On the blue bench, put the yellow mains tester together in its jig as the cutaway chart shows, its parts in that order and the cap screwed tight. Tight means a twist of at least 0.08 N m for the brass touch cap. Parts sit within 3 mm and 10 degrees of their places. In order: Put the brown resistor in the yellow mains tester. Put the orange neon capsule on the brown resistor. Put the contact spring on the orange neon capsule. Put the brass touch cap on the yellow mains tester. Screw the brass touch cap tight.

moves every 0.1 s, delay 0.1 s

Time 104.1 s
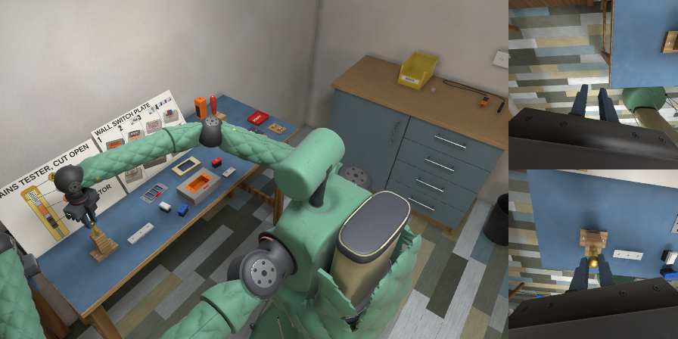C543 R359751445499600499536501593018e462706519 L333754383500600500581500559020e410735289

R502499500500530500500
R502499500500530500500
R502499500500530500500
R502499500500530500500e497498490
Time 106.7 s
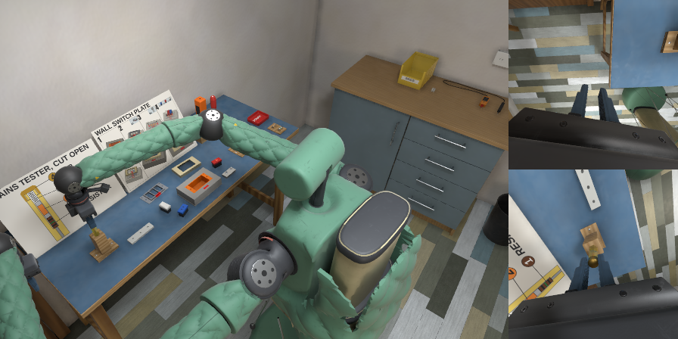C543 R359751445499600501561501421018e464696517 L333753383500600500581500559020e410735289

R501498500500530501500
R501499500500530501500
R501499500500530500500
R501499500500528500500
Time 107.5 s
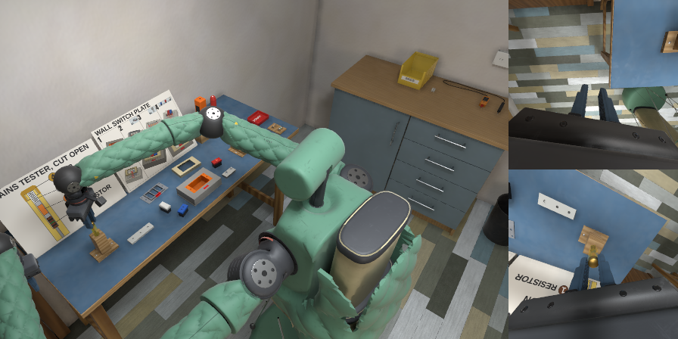C543 R359751445500600501498501400018e465692516 L333753383500600500581500559020e410735289

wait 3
R501499500500507501500
R501499500500516501500
R502499500500524500500
R502499500500530500500
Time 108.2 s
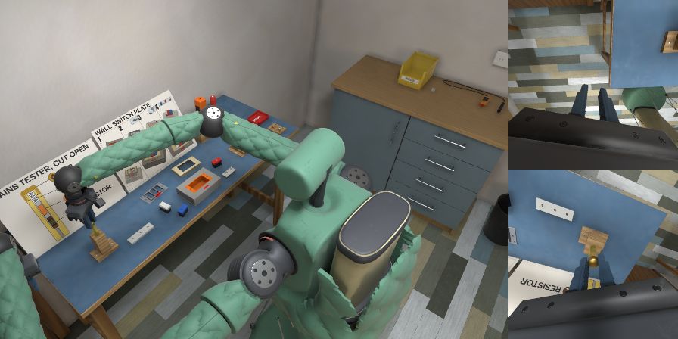C543 R359751445500600501486501401018e465691516 L333753383500600500581500559020e409735289

R502499500500532500500
R502499500500532500500
R502499500500532500500
R501499500500532501500
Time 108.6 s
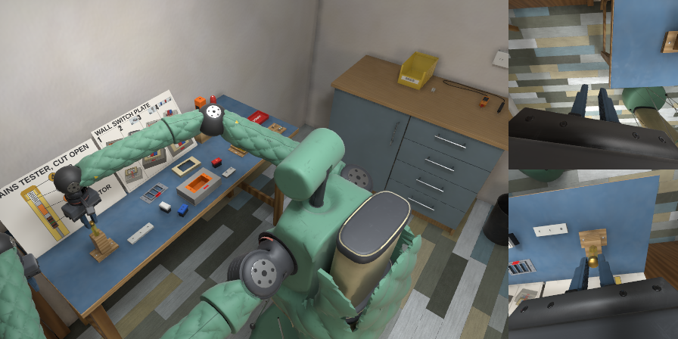C543 R359751445500600501442501418018e466688515 L333754383500600500581500559020e410735289

R501499500500532501500
R502499500500532500500e496497487
R502498500500532500500
R502498500500530500500
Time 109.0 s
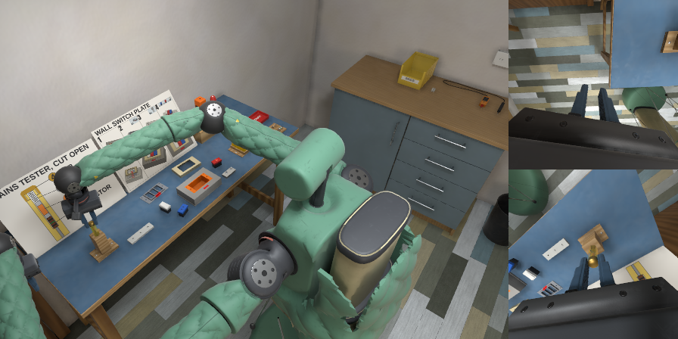C543 R359751445500600500410500455018e466684513 L333753383500600500581500559020e410735289

R502498501500519500500
R502498501500506500500
hold
hold
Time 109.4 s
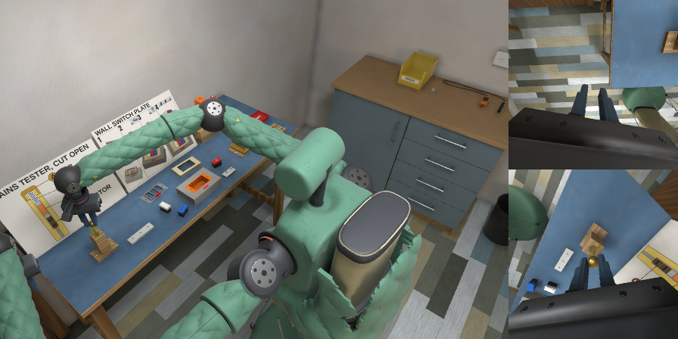C543 R359751444500600500402500483018e467682512 L333754383500600500581500559020e410735289

hold
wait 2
R502498500500508500500
R502499500500516500500
R502499500500521500500
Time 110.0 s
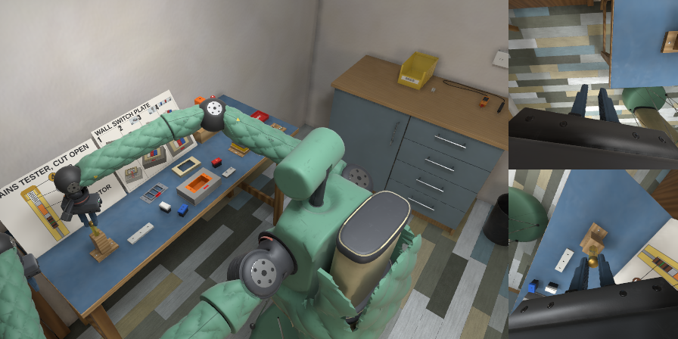C543 R359751445500600500401500487018e467681512 L333753383500600500581500559020e410735289

R502499500500524500500
R502499500500525500500
R502499500500525500500
R502498501500525500500
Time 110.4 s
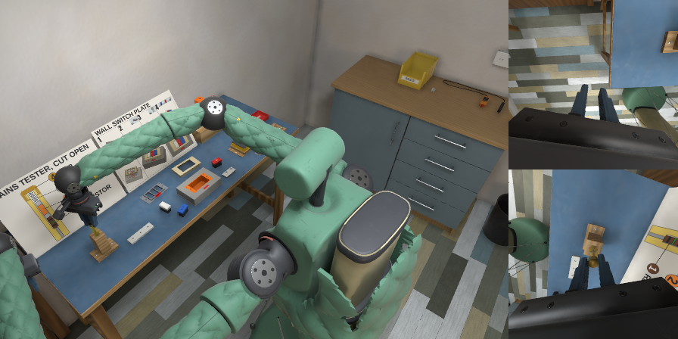C543 R359751445500600500402500522018e468678510 L333753383500600500581500559020e410735289

R502498501500525500500
R501498501500525500500
R501498500500523500500
R502498500500514500500
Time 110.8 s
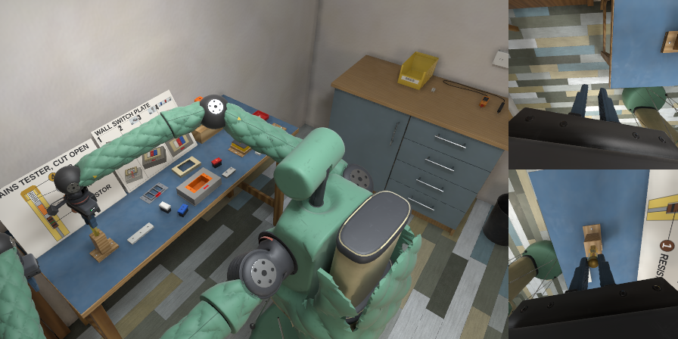C543 R359751445500600500418500557018e469675508 L333754383500600500581500559020e410735289

R502498500500505500500
hold
hold
hold
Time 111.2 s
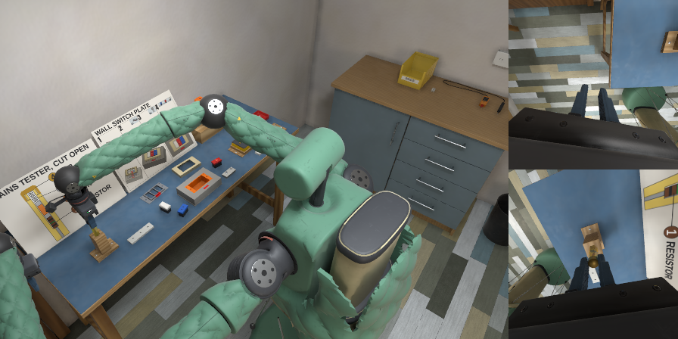C543 R359751445500600500426500567018e469674507 L333753383500600500581500559020e410735289

hold
hold
R502498500500500500514
R502498500500500500513
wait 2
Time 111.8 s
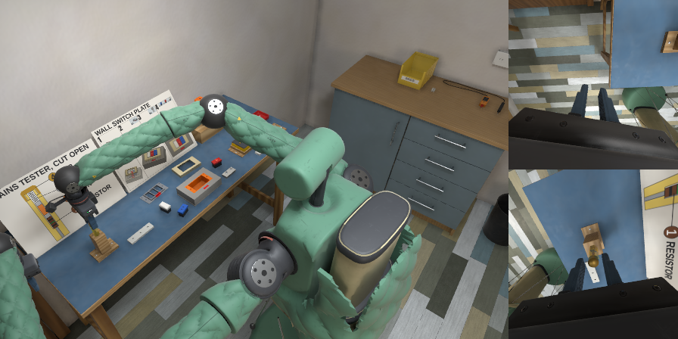C543 R359751445500600500426501567032e469674507 L333753383500600500581500559020e410735289

hold
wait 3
R501498500500492500500
R501498500500482500500
R502499501500469501500
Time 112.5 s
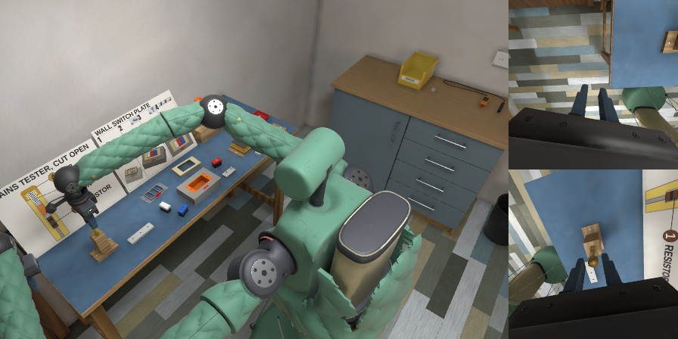C543 R359751445501600500420501561031e469675507 L333753383500600500581500559020e410735289

R502499501500457501500
R502498501500452500500
R502498500501451500500
R502499500501451500500
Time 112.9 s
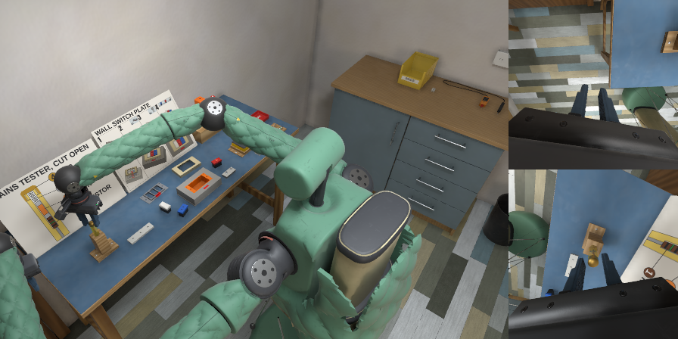C543 R359751445500600500400500500031e468680511 L333753383500600500581500559020e410735289

R502499499500451500500
R501498500500450500500
R502499500500451500500
R502499499500452500500
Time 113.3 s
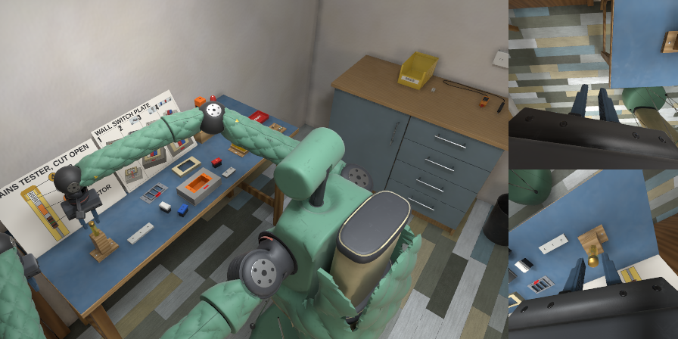C543 R359751445500600501427501432031e466686514 L333753383500600500581500559020e410735289

R502499500500450500500
R501498500500451500500
R502498500500451500500
R502498500500451500500
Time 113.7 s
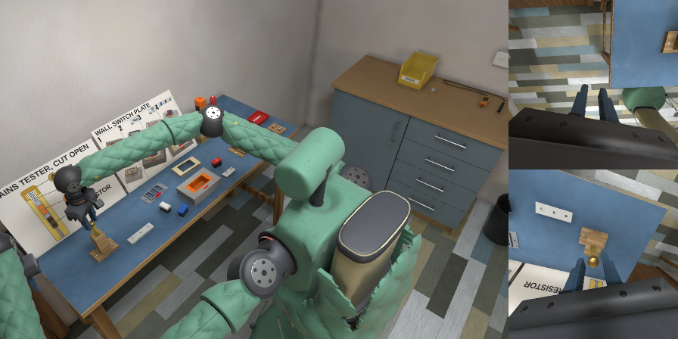C543 R359751444500600501493501400031e465691516 L333753383500600500581500559020e410735289

R501498500500450501500
R502499500500450500500
R502499500500450500500
R502498500500451500500
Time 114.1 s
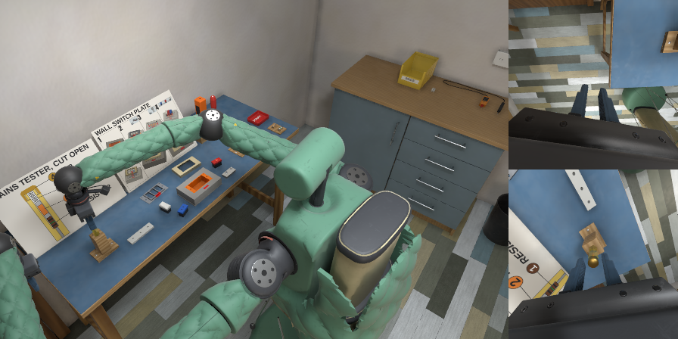C543 R359751444500600500564501423031e464696518 L333753383500600500581500559020e410735289

R502499501500454500500
R502498500500471500500
R501498500500490500500
hold
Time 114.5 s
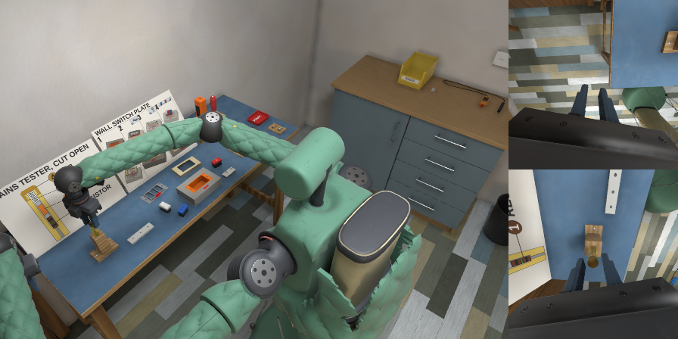C543 R359751445500600500594500466031e463699519 L333753383500600500581500559020e410735289

hold
hold
R502498500500500501494
hold
hold
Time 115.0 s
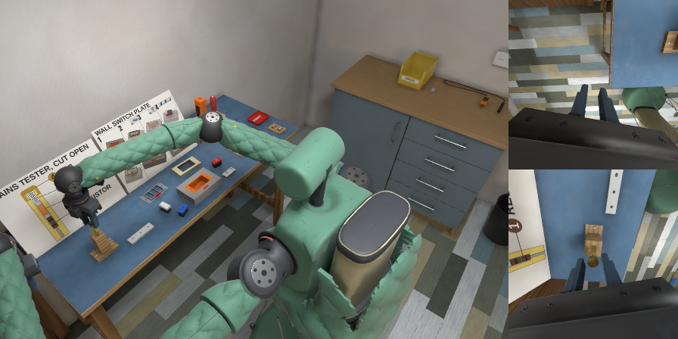C543 R359751445499600500594501467027e463699519 L333754383500600500581500559020e410735289

R501499501500500500494
hold
R502499500500500500494
hold
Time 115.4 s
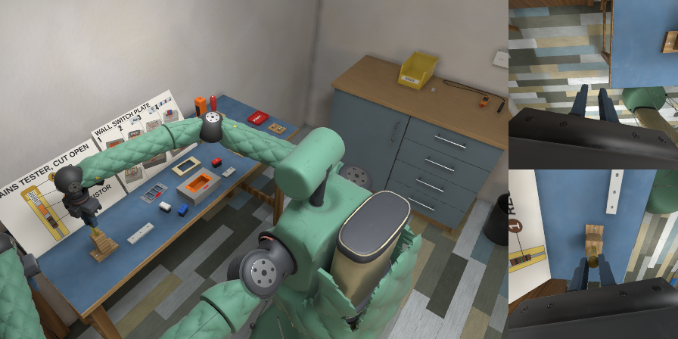C543 R359751445499600500594501467019e463699519 L333754383500600500581500559020e410735289

R502498500
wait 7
R502498500500508500500
R501498500500516500500
R501498500500520500500
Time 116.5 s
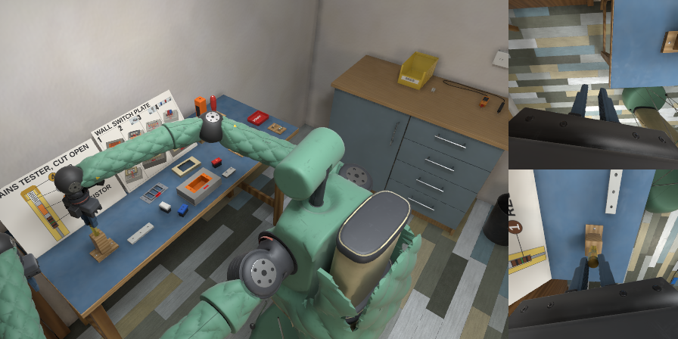C543 R359751445499600500593501462019e463699519 L333753383500600500581500559020e410735289

R502498499500521500500
R502498499500521500500e497499489
R502498499500522500500
R502498500500522500500
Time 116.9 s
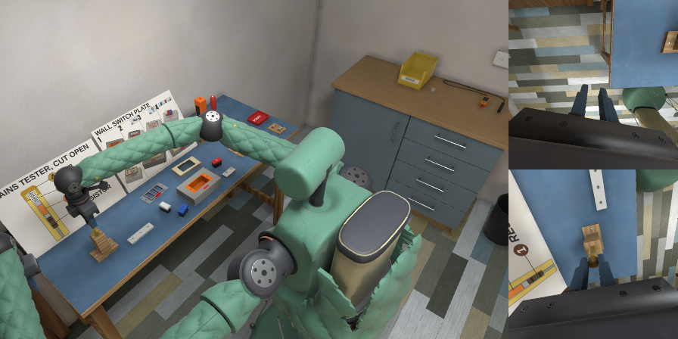C543 R359751445500600501576501435019e464697518 L333754383500600500581500559020e410735289

R502498500500521500500
R502498500500521500500
R501498500500522501500
R501498500500522501500
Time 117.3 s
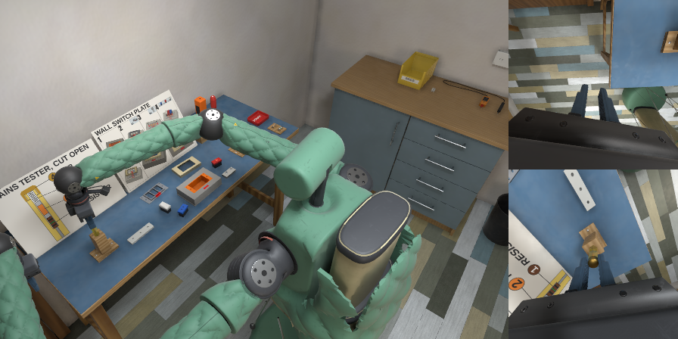C543 R359751445500600501551501414019e464695517 L333753383500600500581500559020e410735289

R501498500500521500500
R502498500500513500500
hold
hold
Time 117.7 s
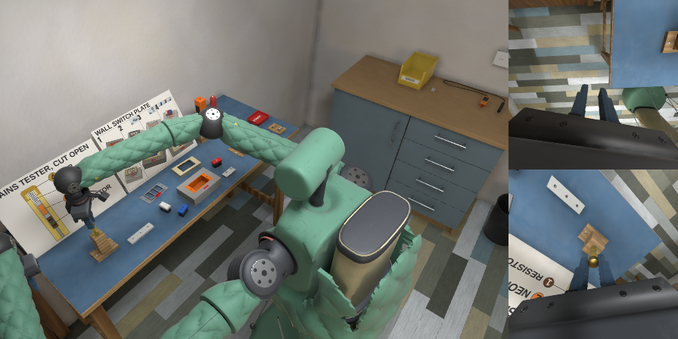C543 R359751445500600501525501403019e464693517 L333753383500600500581500559020e410735289

hold
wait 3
R501498500500509500500
R501498500500518500500
R502498500500521500500
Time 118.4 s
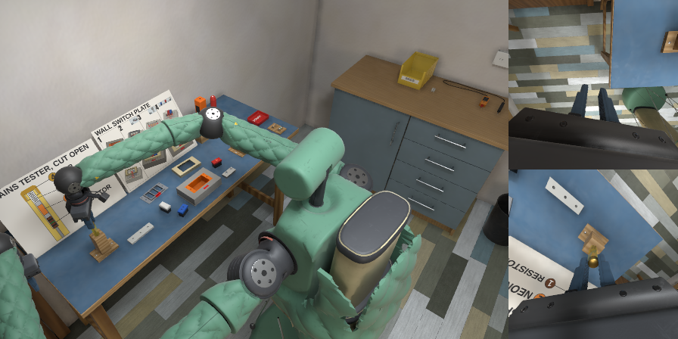C543 R359751445500600501519501402019e464693517 L333753383500600500581500559020e410735289

R502498500500521501500
R501498500500521501500
R501498500500522500500
R502498500500522500500
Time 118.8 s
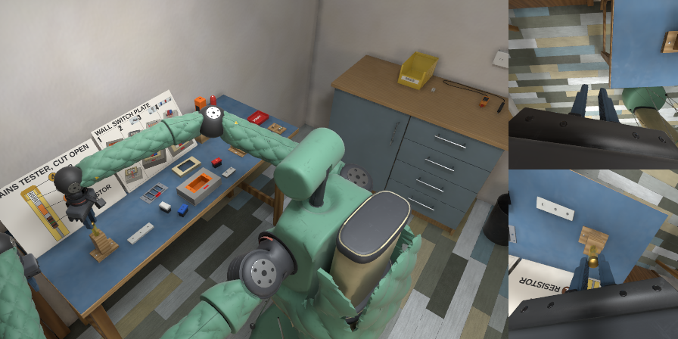C543 R359751445500600501487501401019e465691516 L333753383500600500581500559020e410735289

R502498500500521500500
R502498500499521500500
R502498500500521500500
R501498501500521500500
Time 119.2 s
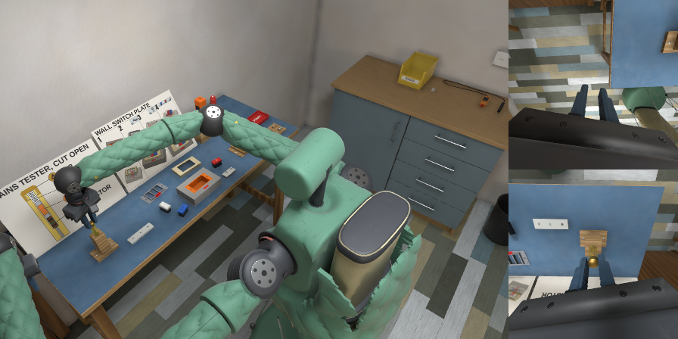C543 R359751444500600501456501410019e465689515 L333754383500600500581500559020e410735289

R501498500500520501500
R501498500500512501500
R502498500500504500500
hold
